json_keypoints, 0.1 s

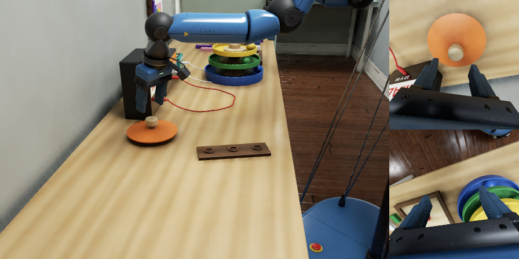R 546 -103 159, 0 0 -100, -53 85 0, 94. L 398 630 101, 25 3 -97, -16 99 -1, 60. Base. Camera -412 1171 495, 68 -59 -44, -66 -75 -1
{"right": {"points": [545.4, -103.3, 279.5, 575.8, -151.5, 159.5, 515.9, -54.6, 159.5]}, "left": {"points": [367.7, 626.2, 217.3, 391.9, 669.9, 101.0, 404.6, 590.4, 101.6]}, "base": [0.0, 0.0, 0.000]}

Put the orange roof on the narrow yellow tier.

{"right": {"points": [544.2, -128.0, 266.6, 574.5, -176.9, 146.8, 514.6, -79.9, 146.4]}, "left": {"points": [367.7, 626.4, 217.0, 391.9, 670.2, 100.7, 404.6, 590.7, 101.3]}, "base": [-0.2, 0.0, 0.000]}
